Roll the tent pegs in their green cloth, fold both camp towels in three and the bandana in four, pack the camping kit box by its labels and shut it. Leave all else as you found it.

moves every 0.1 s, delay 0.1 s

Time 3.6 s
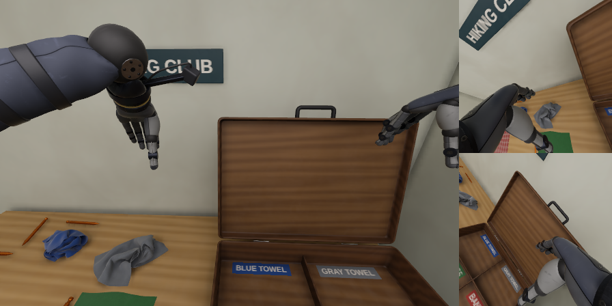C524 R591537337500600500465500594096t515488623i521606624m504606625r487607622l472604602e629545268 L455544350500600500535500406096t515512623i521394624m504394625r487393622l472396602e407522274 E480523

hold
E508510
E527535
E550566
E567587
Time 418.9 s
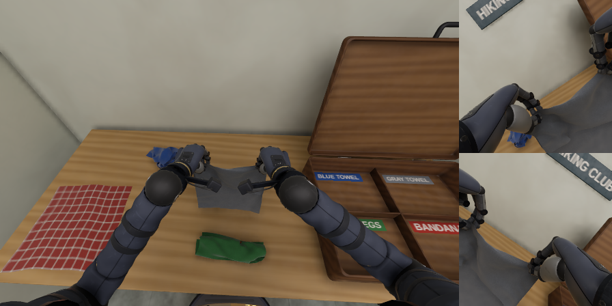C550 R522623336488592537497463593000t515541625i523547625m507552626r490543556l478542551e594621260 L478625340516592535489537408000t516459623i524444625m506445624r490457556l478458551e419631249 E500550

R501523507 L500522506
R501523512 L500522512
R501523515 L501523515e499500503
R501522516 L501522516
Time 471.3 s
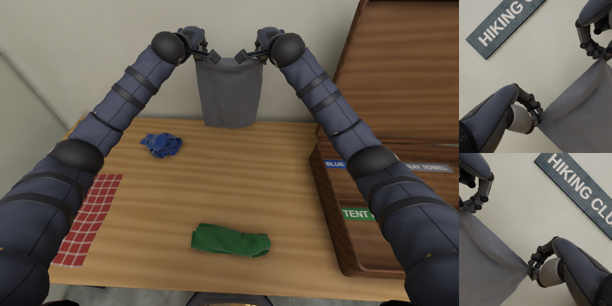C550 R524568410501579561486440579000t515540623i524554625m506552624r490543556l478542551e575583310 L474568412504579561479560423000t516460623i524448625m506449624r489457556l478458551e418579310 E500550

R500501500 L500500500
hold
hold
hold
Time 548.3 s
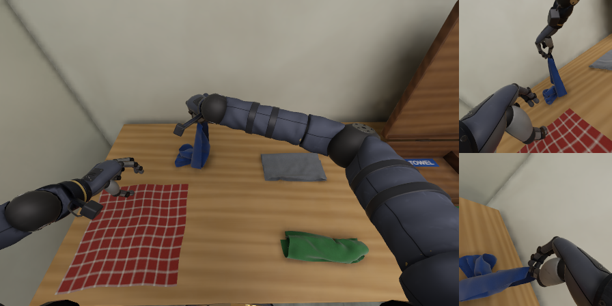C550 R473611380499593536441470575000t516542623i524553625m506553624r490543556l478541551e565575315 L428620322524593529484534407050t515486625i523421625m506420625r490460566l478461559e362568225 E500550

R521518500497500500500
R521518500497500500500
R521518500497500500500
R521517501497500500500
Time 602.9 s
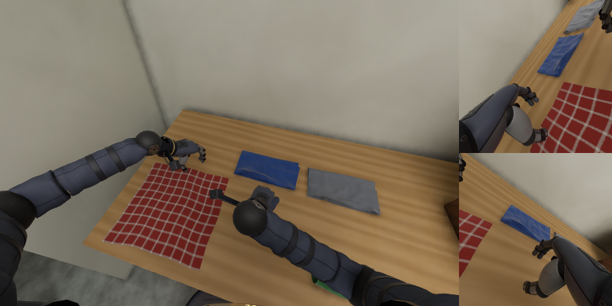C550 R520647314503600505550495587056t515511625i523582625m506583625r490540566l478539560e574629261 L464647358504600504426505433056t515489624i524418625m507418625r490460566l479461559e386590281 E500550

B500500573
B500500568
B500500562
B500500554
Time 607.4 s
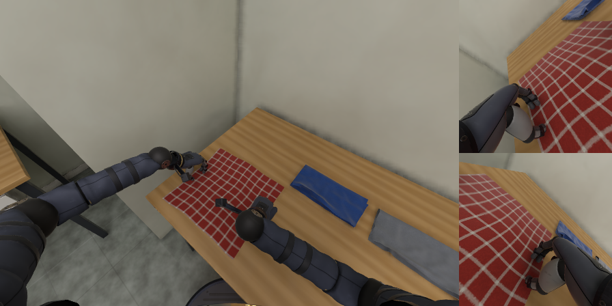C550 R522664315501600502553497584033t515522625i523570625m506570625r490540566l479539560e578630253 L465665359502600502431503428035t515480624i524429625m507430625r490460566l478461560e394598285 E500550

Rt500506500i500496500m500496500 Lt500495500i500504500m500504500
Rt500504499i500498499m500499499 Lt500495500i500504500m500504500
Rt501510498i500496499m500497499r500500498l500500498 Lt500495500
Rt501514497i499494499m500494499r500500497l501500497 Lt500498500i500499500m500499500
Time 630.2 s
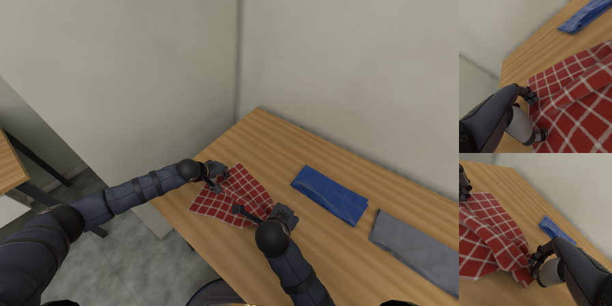C550 R534655304502600502558497582000t516541623i524555625m506555624r490543556l478542551e564633221 L487665349502600502438503422060t515491624i524416625m507416625r490460567l478461559e404606285 E500550

hold
hold
Lt500502501
Lt500501501
hold
Lt501500500
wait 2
Lt500508500i500492500m500492500
Lt500509500
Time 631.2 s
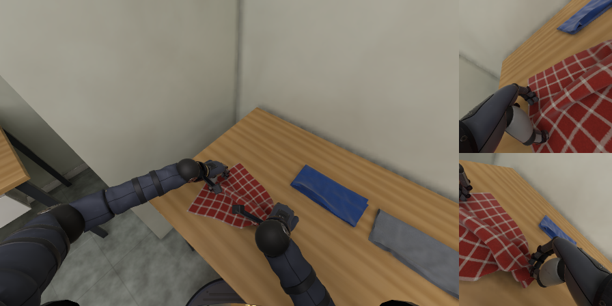C550 R534655304502600502558497582000t516541623i524555625m506555624r490543556l478542551e564633221 L487665349502600502438503422062t515493625i524415625m507415625r490460567l478461559e404606285 E500550

Lt500509499
Lt500506499
hold
Lt501502500
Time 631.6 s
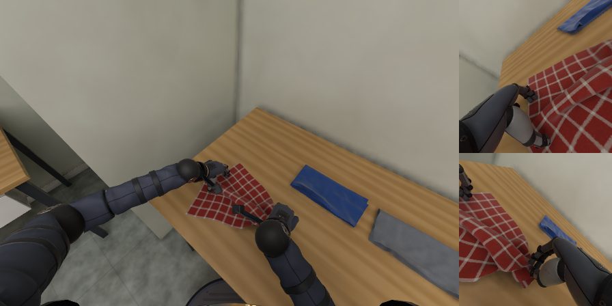C550 R534655304502600502558497582000t516541623i524555625m506555624r490543556l478542551e564633221 L487665349502600502438503422079t515502624i524408625m507408625r490460567l478461559e404606285 E500550

Lt501500500
Lt501499500
Lt501498500
hold
Lt501497501
Lt501504501i500493500m500493500
Lt501506500i500492500m500492500
Lt501506500
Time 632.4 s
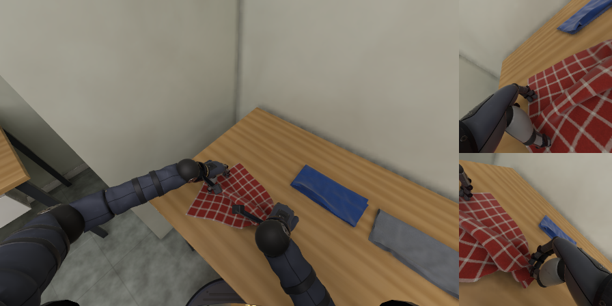C550 R534655304502600502558497582000t516541623i524555625m506555624r490543556l478542551e564633221 L487665349502600502438503422088t515505625i524402625m507402625r490460567l478461559e404606285 E500550

Lt501504499
hold
Lt500501500
hold
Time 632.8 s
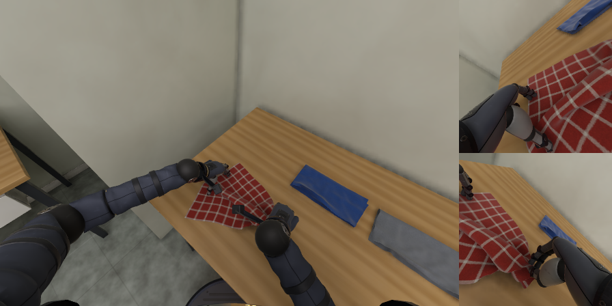C550 R534655304502600502558497582000t516541623i524555625m506555624r490543556l478542551e564633221 L487665349502600502438503422094t516509624i524400625m507400625r490460567l478461559e404606285 E500550

Lt500499500
hold
Lt500498500
Lt500497501
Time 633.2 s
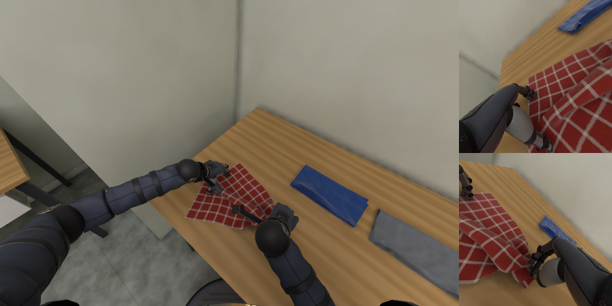C550 R534655304502600502558497582000t516541623i524555625m506555624r490543556l478542551e564633221 L487665348502600502438502422094t515510624i524400625m507400625r490460567l478461559e404606285 E500550

L499501499501500500500
L497500496502500499500t499496501
L495500494503500498500e490499493
L494500494504500497500
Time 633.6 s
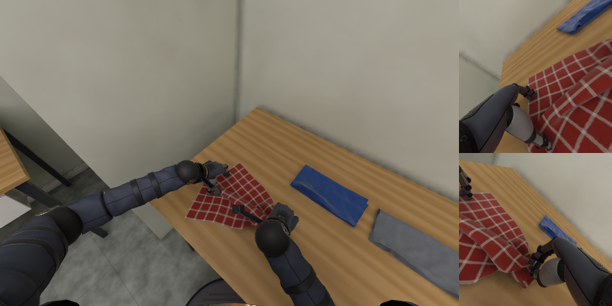C550 R534655304502600502558497582000t516541623i524555625m506555624r490543556l478542551e564633221 L486664347503600504438505422090t515505625i524400625m507400625r490460567l478461559e402606284 E500550

L494500494
L495501494501500499500
L495502495501500499500
L496502495t500502500
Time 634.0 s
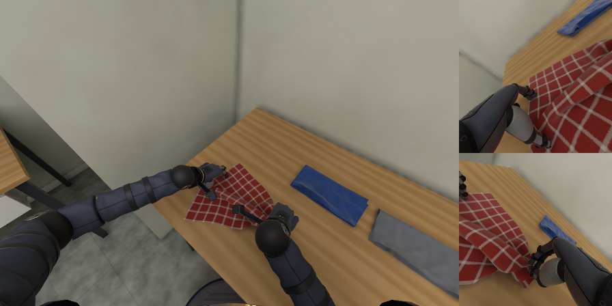C550 R534655304502600502558497582000t516541623i524555625m506555624r490543556l478542551e564633221 L484664345505600507438509422089t515504625i524400625m507400625r490460567l478461559e399606281 E500550

L495502494
L495502494t501503499
L495502495
L495502495t501503499
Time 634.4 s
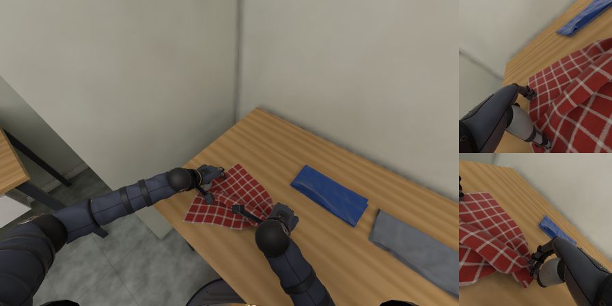C550 R534655304502600502558497582000t516541623i524555625m506555624r490543556l478542551e564633221 L483664343505600507438509422090t515505625i524400625m507400625r490460567l478461559e397606279 E500550

L496502494
L496502494
L495502494t501502500
L495502495
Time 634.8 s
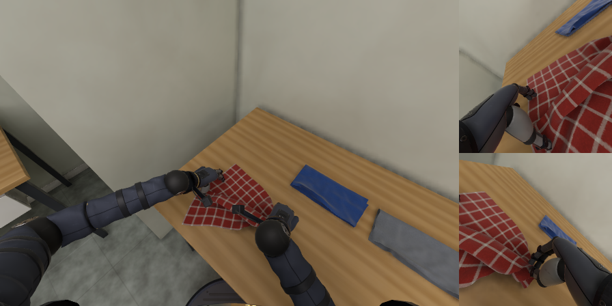C550 R534655304502600502558497582000t516541623i524555625m506555624r490543556l478542551e564633221 L481664341505600507438509422092t515507624i524400625m507400625r490460567l478461559e395606277 E500550

L496502495
hold
hold
hold
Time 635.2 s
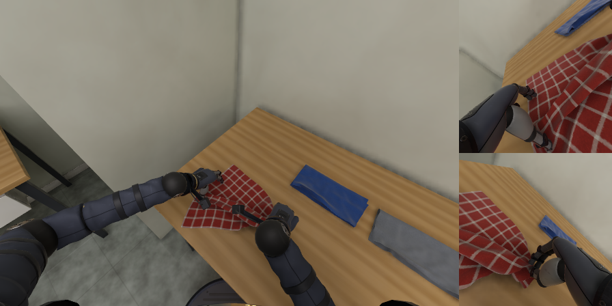C550 R534655304502600502558497582000t516541623i524555625m506555624r490543556l478542551e564633221 L480664340505600507438509422092t515508624i524400625m507400625r490460567l478461559e394606276 E500550

L499491507496500503500t500500499
L499482514494500505500
L501485512496500503500t500499500
L501495504
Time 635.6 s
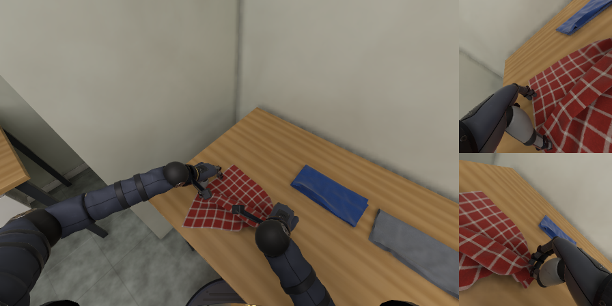C550 R534655304502600502558498582000t516541623i524555625m506555624r490543556l478542551e564633220 L480659343501600501438501422092t515507624i524400625m507400625r490460567l478461559e396602282 E500550

hold
hold
hold
hold
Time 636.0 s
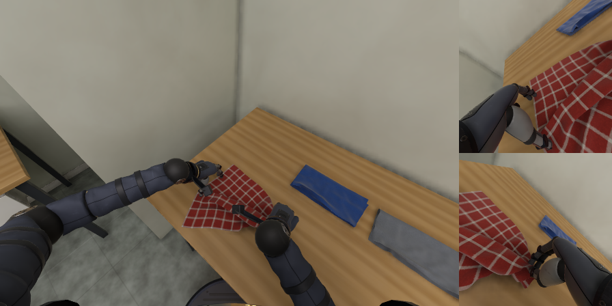C550 R534655304502600502558497582000t516541623i524555625m506555624r490543556l478542551e564633221 L480659343501600501438501422091t515507624i524400625m507400625r490460567l478461559e396602282 E500550

L500501501
hold
hold
hold
R503503497t500506498i499497499m500498499r499500501
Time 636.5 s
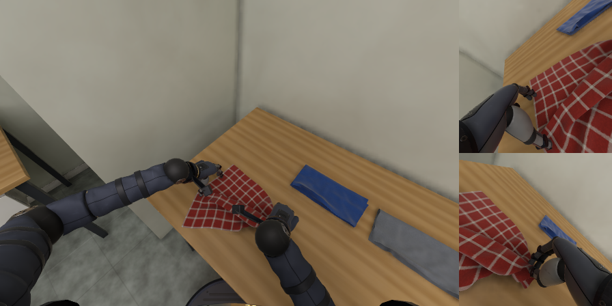C550 R534655304502600502558497582000t516541623i524555625m506555624r490543556l478542551e564633221 L480659344501600501438501422091t515507624i524400625m507400625r490460567l478461559e396602282 E500550

R506504495t500497500i500504500m500504500r499500503l500499501
R506500494t499487502i500511501m501512501r500498508l500499504
R505495495t499484502i500513501m500514501r500499506l501498505 L500500500
R504488497m500510501r500499503
